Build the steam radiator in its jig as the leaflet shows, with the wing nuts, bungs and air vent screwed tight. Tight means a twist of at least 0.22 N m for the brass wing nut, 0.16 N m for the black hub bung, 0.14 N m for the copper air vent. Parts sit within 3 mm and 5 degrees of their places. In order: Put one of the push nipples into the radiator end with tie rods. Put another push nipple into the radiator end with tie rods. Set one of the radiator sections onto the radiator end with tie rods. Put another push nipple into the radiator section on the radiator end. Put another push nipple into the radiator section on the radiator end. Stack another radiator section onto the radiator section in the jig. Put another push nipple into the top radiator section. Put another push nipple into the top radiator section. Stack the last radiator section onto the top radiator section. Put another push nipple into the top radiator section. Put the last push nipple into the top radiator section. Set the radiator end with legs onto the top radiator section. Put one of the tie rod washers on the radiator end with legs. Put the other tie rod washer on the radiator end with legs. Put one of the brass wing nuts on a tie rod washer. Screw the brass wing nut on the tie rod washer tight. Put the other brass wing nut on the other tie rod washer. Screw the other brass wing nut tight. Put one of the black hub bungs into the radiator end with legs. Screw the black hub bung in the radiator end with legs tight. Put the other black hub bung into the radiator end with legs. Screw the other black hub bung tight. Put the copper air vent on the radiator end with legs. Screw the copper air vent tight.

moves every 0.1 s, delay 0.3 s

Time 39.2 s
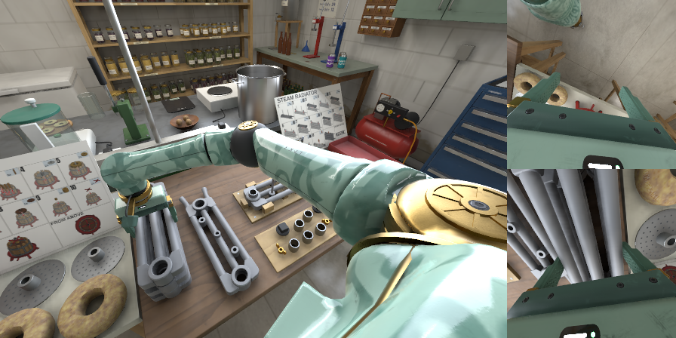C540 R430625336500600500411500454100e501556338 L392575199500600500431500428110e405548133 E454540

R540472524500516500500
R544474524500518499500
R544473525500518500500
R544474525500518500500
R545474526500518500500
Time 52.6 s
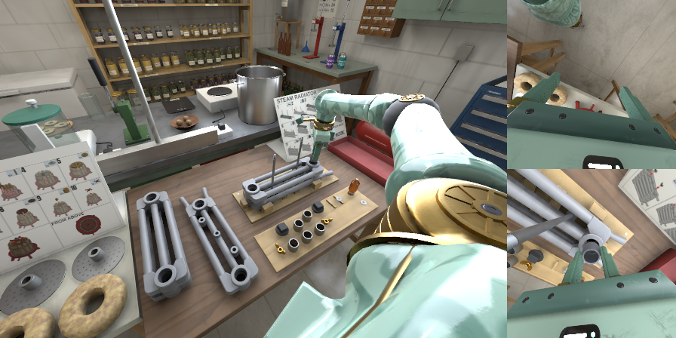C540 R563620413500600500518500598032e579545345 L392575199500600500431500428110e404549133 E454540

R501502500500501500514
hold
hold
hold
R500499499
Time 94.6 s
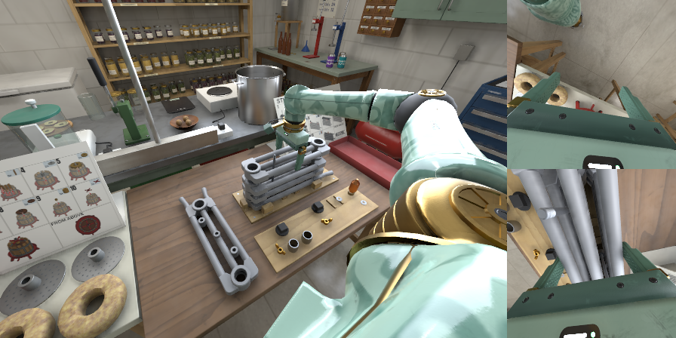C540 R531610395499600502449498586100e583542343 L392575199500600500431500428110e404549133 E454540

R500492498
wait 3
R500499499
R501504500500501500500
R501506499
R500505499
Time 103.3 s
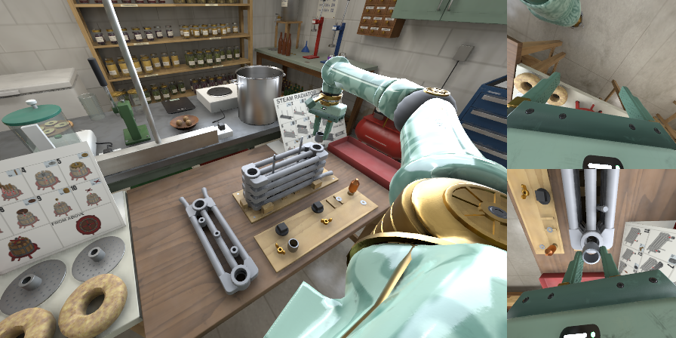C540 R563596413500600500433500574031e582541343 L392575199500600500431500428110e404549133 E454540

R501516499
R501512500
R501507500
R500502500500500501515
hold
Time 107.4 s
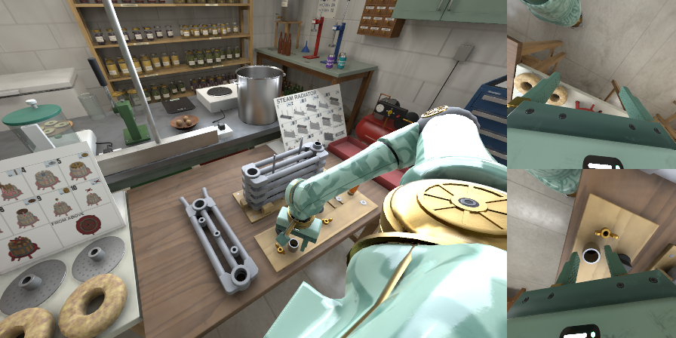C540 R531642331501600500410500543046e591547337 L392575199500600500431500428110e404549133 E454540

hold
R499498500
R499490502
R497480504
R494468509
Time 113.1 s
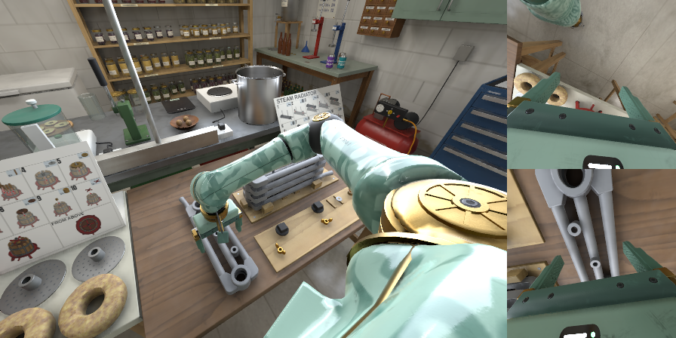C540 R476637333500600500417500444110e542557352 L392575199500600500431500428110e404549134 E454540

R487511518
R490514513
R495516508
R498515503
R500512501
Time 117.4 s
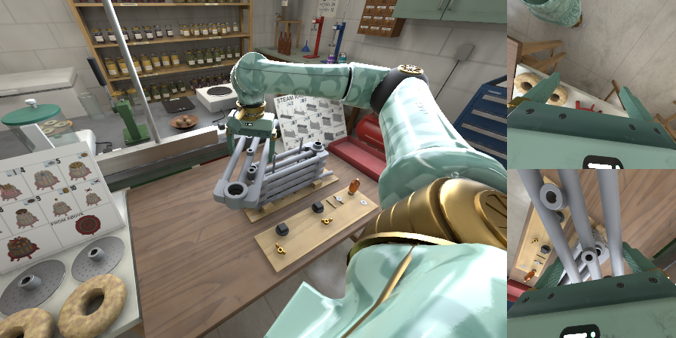C540 R500586368500600499403500524100e569533348 L392575199500600500431500428110e404549133 E454540

R522491518501517500500
R522492518501516500500
R522492519500516500500
R522492519500516500500
R522491518501517499500
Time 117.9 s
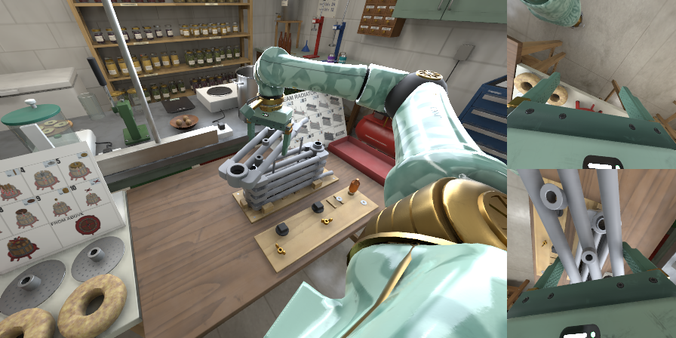C540 R512585379500600500416500555100e576535346 L392575199500600500431500428110e404549133 E454540

R521491517501516499500
R519491516501514500500
R517493514500512500500
R513496510500510500500
R509500507501507500500
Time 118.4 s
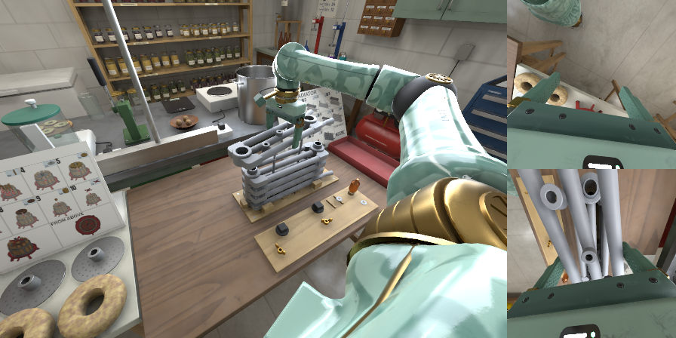C540 R524585390500600500437500578100e580536344 L392575199500600500431500428110e404549133 E454540

R505503503501504500500
R503504500
R501500498
R500495498
hold
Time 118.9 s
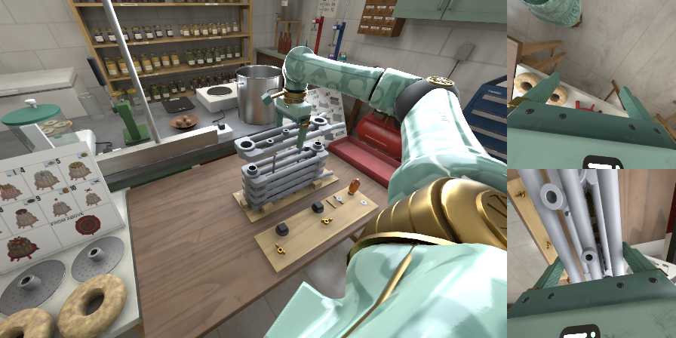C540 R530588395500600500450500586100e581537343 L392575199500600500431500428110e404549133 E454540

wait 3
R500492497
R499491496
hold
R500492498
hold
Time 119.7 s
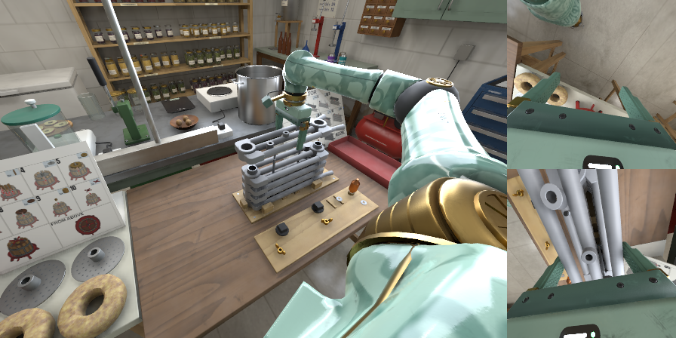C540 R530590395500600500449500586100e581537343 L392575199500600500431500428110e404549133 E454540

R501493499
R506494500
R511495502500501501500
R512498502
R508499501500501501500
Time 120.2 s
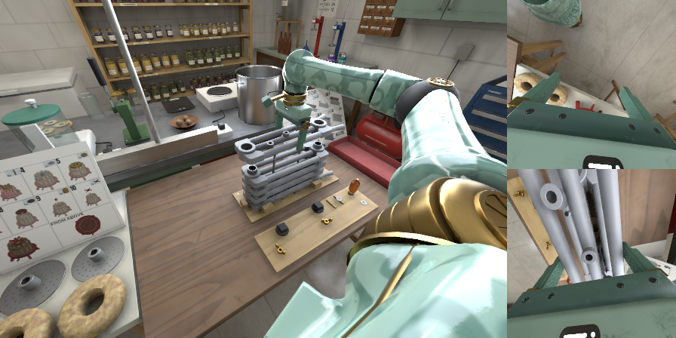C540 R530589395500600500449500586100e581537343 L392575199500600500431500428110e404549133 E454540

R504500500
R501501499500500500500
R500502498
R500502498
R500501498
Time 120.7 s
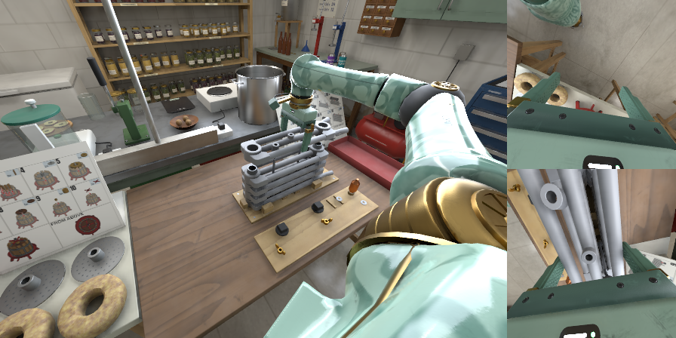C540 R535593396498600499450500587100e584538342 L392575199500600500431500428110e404549133 E454540

R500502498
R500502498
R500501498
R500497498
R500494498
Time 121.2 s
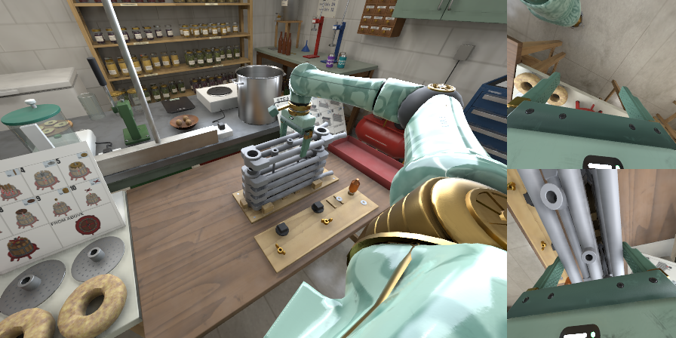C540 R534598396498600499450500587100e583539342 L392575199500600500431500428110e404549133 E454540

hold
hold
R500497498
R499502498
R500505499
R500503499
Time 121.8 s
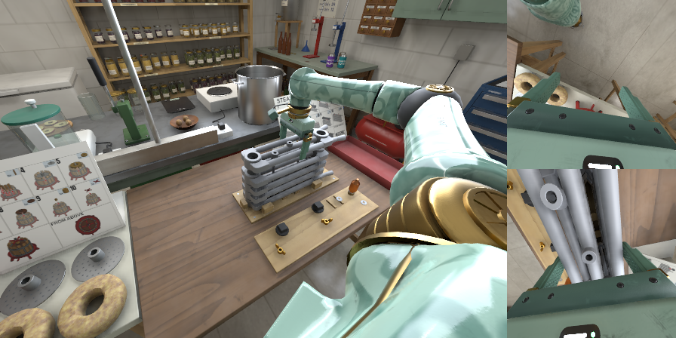C540 R534600396499600499450500587100e583540342 L392575199500600500431500428110e404549133 E454540

R500503498
R499502498
R500498499
hold
hold
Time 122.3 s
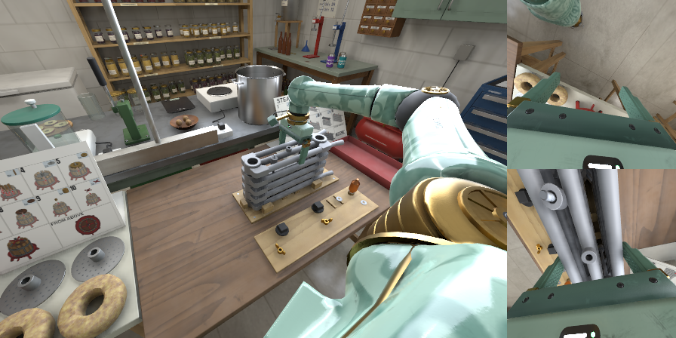C540 R534606396498600499450500586100e583541342 L392575199500600500431500428110e404549133 E454540

R500493499500500500500
hold
hold
hold
R500499499501500500514
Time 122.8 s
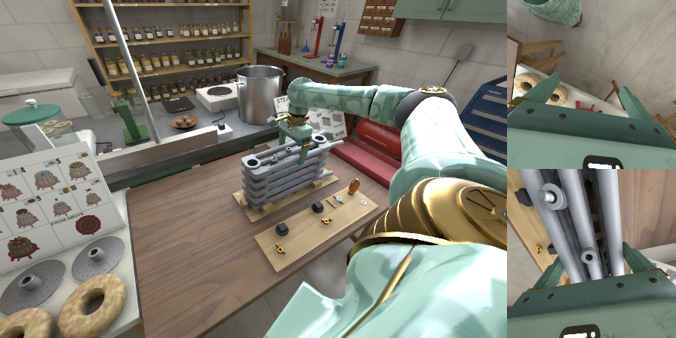C540 R534606396499600498450501586100e582541343 L392575199500600500431500428110e404549133 E454540

hold
hold
hold
R501500500
R501493499
R501484499
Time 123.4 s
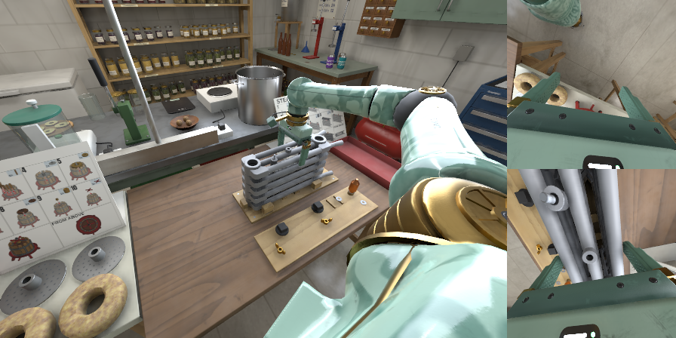C540 R534606397499600499450500586110e582541344 L392575199500600500431500428110e404549134 E454540

R504473498500497500500
R509465496500493500460
R522471492500483500460
R535485487500473500460
R548498483500464500460
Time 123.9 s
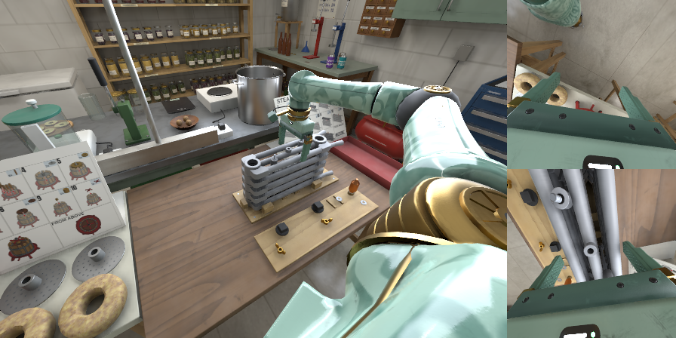C540 R535599396499600499448500585110e584540343 L392575199500600500431500428110e404549133 E454540

R556506480501458500463
R559509479501455499500e534514464
R559510479500454499500e530517463
R553517481500459499500e524519466 Le500501500
R546526483500464500500e519521468
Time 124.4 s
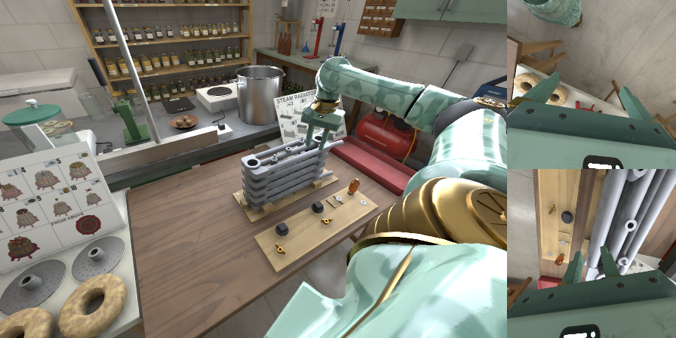C540 R555593389499600500412499547033e598543331 L392575199500600500431500428110e404549133 E454540

R533539488500475500500e511521477
R520552493500485500500e505518486
R508558497500493499500e500516494
R502558499e496513502
R500550500e495510504
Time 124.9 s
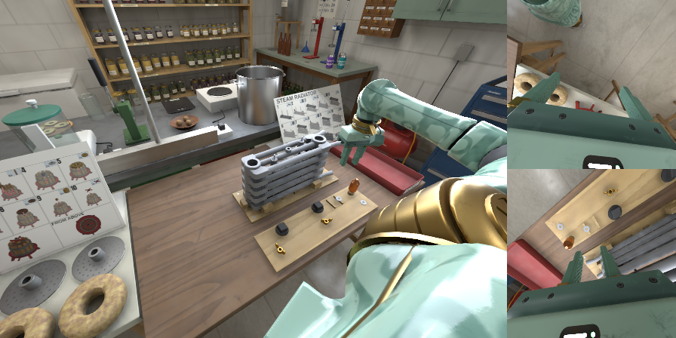C540 R580605380499600500402499480033e610553314 L392575199500600500431500428110e404549134 E454540

R501542500e495508505
R500532500
R500521500
R500511500
R500504500
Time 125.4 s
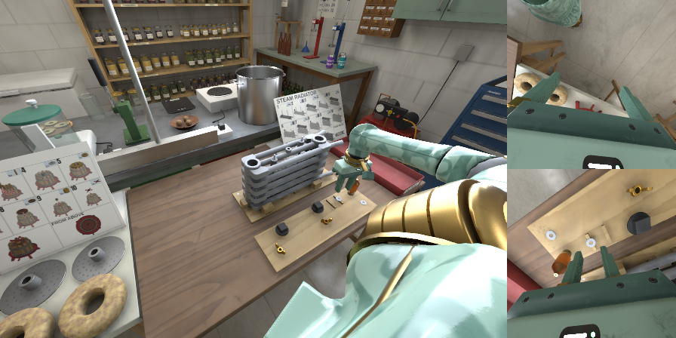C540 R583634379500600499404500473033e609560315 L392575199500600500431500428110e404549134 E454540

hold
hold
hold
hold
R501500501
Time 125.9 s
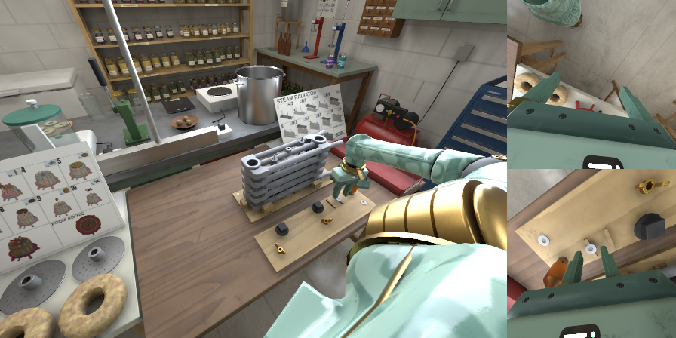C540 R583640379500600500404500473033e608560316 L392575199500600500431500428110e404549134 E454540

R501500502
R500500501
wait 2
R501505499
R501510498
R500511498
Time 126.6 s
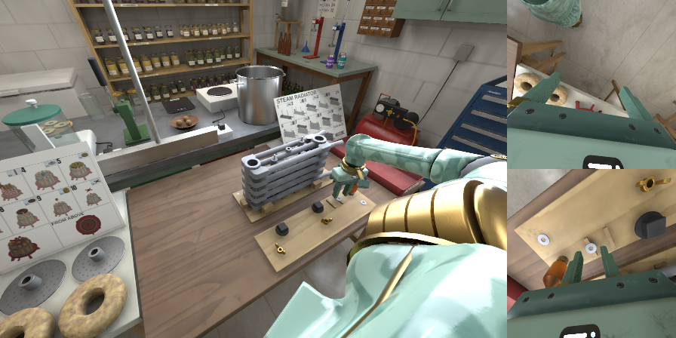C540 R583640380500600500404500474033e608560316 L392575199500600500431500428110e404549134 E454540

R500509499e498505501
R500505500
R501501500500500501467
hold
R500500500500500500500
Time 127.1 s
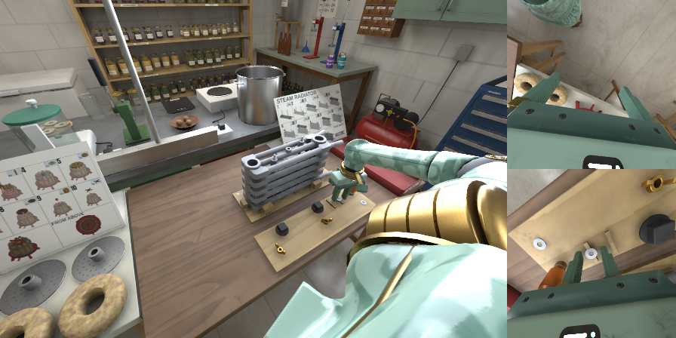C540 R583644379500600500404500474033e607561317 L392575199500600500431500428110e404549134 E454540

hold
R500498500
R500490500
R499480499
R496467498e506494493
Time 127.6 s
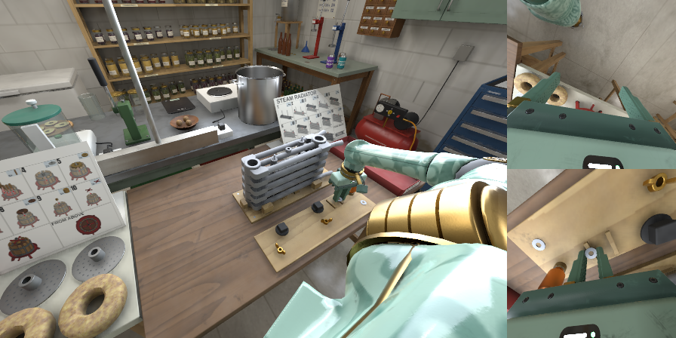C540 R583645379500600500404500474019e607562317 L392575199500600500431500428110e404549134 E454540

R490457496e506494493
R477454493e504489498
R465457489e501487504
R456462487499501500500e496486512
R452467487e493486516
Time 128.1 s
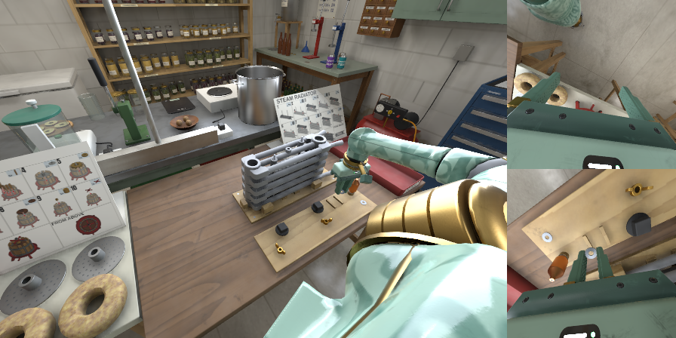C540 R581631379500600501404500474019e609559314 L392575199500600500431500428110e404549134 E454540

R450467491499501500500e488484523
R450467495499502500500e483483528
R450467501e477482532
R450467507e472480534
R452467513500501500500e467478534
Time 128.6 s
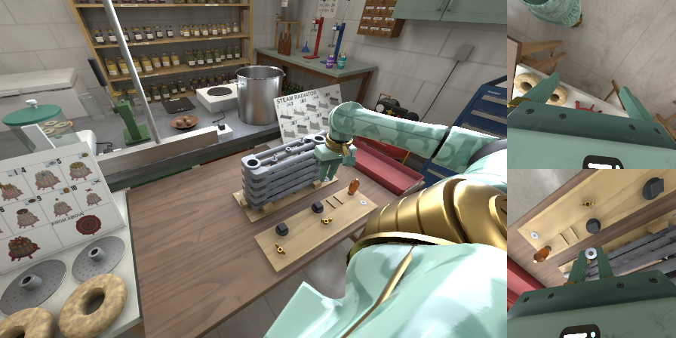C540 R558611373500600501403500475019e607552320 L392575199500600500431500428110e404549134 E454540

R453468516e464477532
R459472517500501501500
R465476516500501501500
R473483513
R479491510501501500500
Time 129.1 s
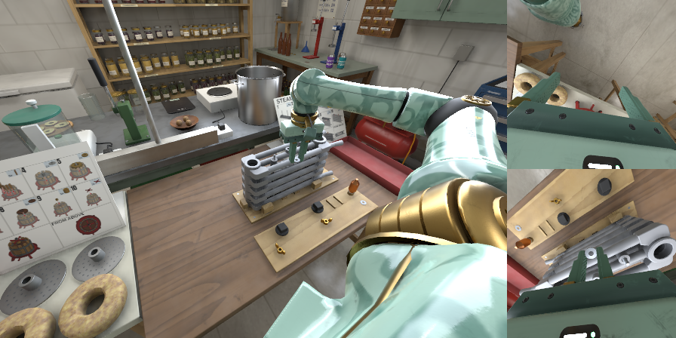C540 R532594378500600500403500478019e592541337 L392575199500600500431500428110e404549134 E454540

R487501506
R494509503
R498507501
hold
hold
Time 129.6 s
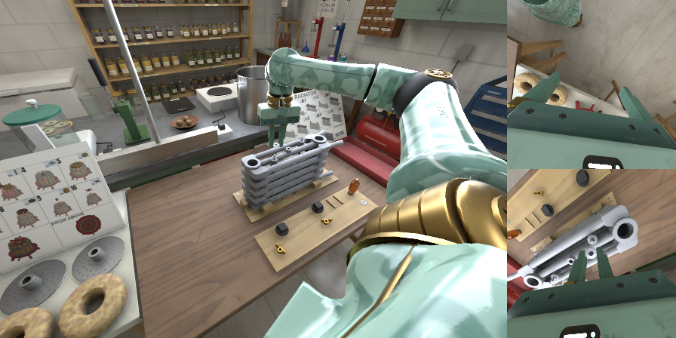C540 R518587384500600500402500479019e579534345 L392575199500600500431500428110e404549134 E454540

R501500499
R501502498
R501504497
R501504497
R501504497
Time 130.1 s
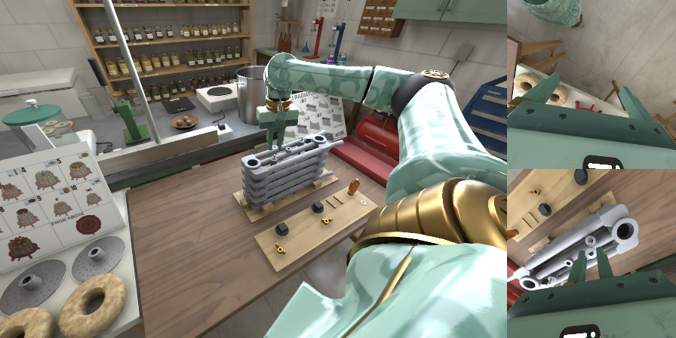C540 R517589384500600500402500479019e579534345 L392575199500600500431500428110e404549134 E454540

R500504497
R500504497
R501505497
R501505498
R501505499
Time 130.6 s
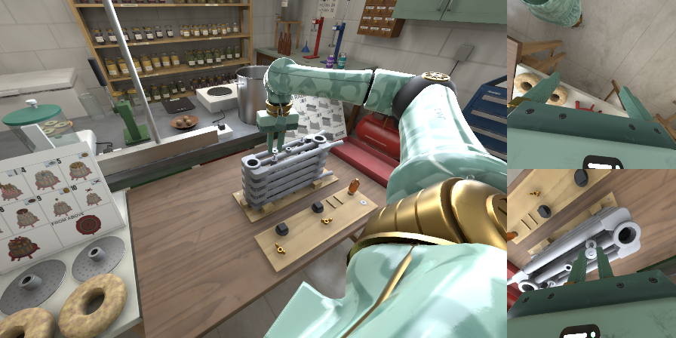C540 R517591383500600500402500479019e579535345 L392575199500600500431500428110e404549134 E454540

R500504499
R500504500
R500503500
R500503500
R500504500
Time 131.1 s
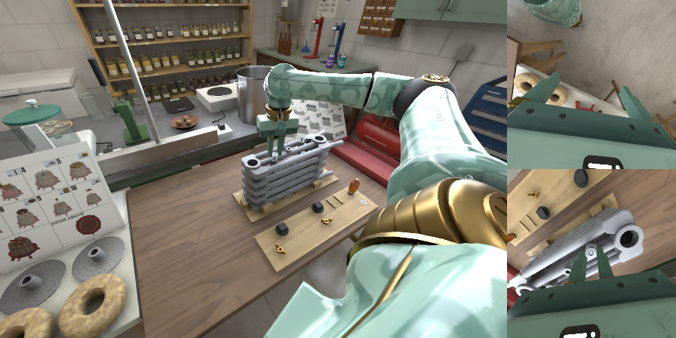C540 R518594382500600500402500479019e580536345 L392575199500600500431500428110e404549134 E454540

R501505500
hold
R500501499
hold
hold
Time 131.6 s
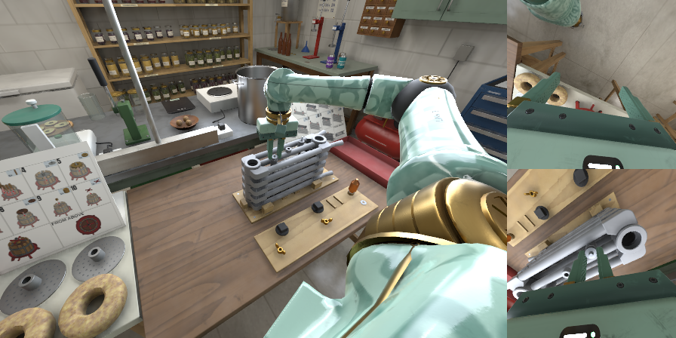C540 R518597382500600500402500479019e580537345 L392575199500600500431500428110e404549134 E454540

R501502500
R501504500
hold
R500501500500500500515
hold
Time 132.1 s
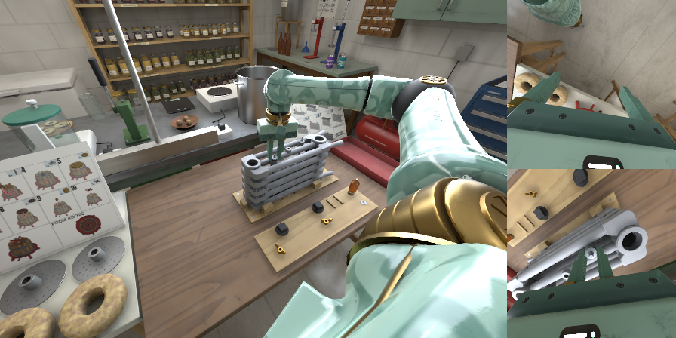C540 R518597382500600500402500479019e580537345 L392575199500600500431500428110e404549134 E454540

hold
hold
R500497499
R500490499
R501481500
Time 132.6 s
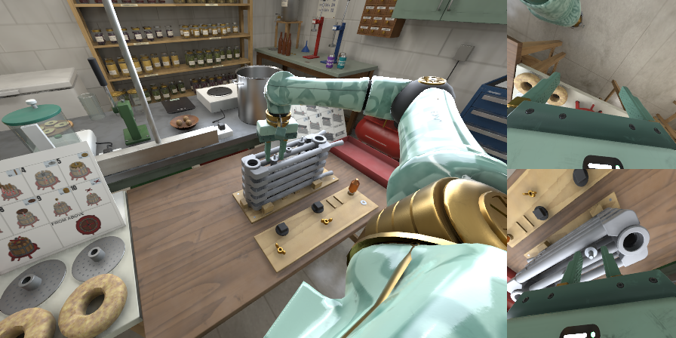C540 R518598382500600500402500479034e580537345 L392575199500600500431500428110e404549134 E454540

R504473500
R510471499500501500503
R519481498499502500500
R528495498499502500496
R538512498500503500500
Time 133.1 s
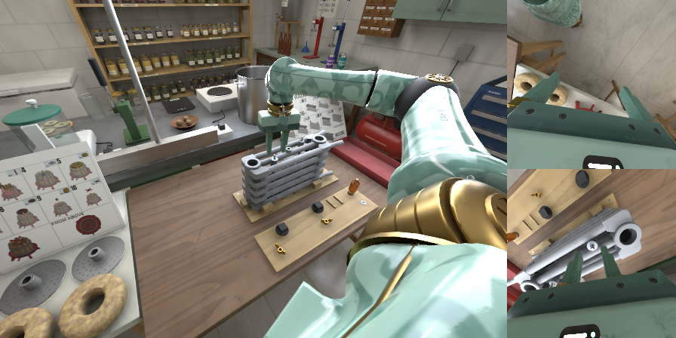C540 R519589382500600501402500480034e581536344 L392575199500600500431500428110e404549134 E454540

R545524498500504500500
R549529497500504500500
R550530496500504499500
R550531496500504499500e525520472
R550531497500505500500e523519472
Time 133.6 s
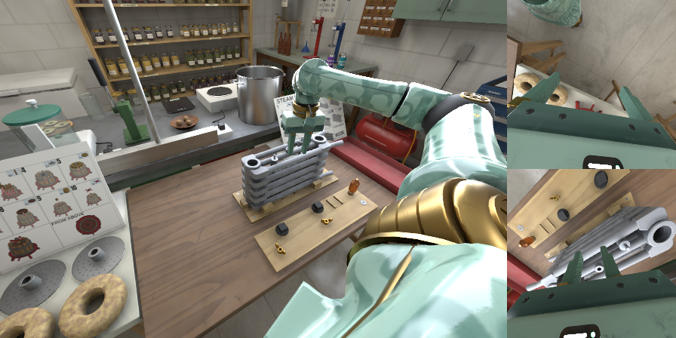C540 R538593381499600500401499485033e593541336 L392575199500600500431500428110e404549134 E454540

R550530497500505500500e520517472
R551530497500504500500e516518474
R550530497500504500500e514517474
R550531497500505500500e511516476
R550531497501505499500e509516477
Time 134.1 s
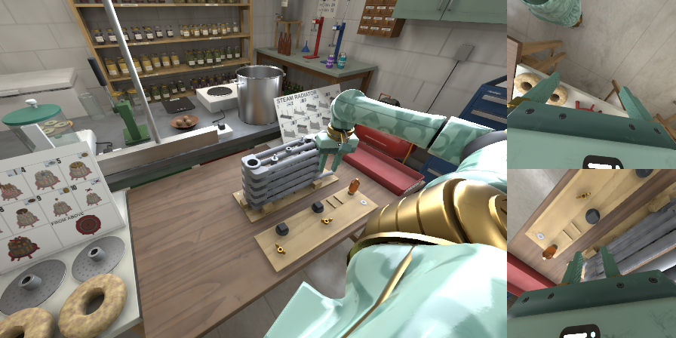C540 R565609379500600500400500493033e606551321 L392575199500600500431500428110e404549134 E454540

R550530497501504499500e506516481
R548529497500504500500e503515486
R544529498500504500500
R534529498501503499500
R522528499501502499500
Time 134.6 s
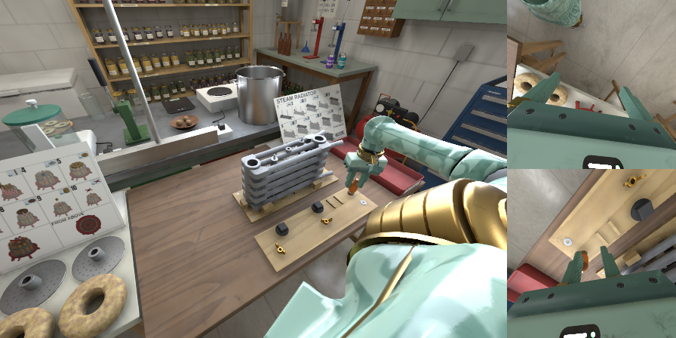C540 R592626377500600500400500501033e612560309 L392575199500600500431500428110e404549134 E454540

R511522500e496511501
R504516501
R501508501
hold
hold
